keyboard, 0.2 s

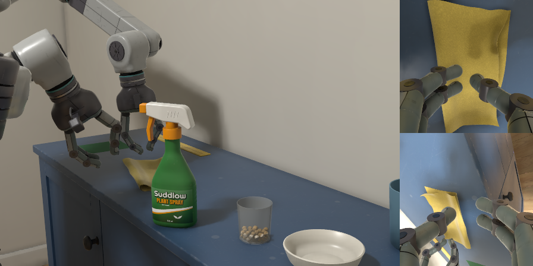R -198 286 1049, 35 87 34, -89 42 -15, 24, tips 0 -21 145, 12 20 147, -12 20 146. L -140 328 1265, 12 99 2, 97 -12 21, 8, tips 0 13 145, 12 -13 146, -12 -12 147. Camera 1191, 0 23 97, 100 2 0

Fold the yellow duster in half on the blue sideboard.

R> a15 f3 s32 x1 L> d9 s31 e6 x2 thumb 0 2 1 index 0 -1 0 middle 0 -1 1
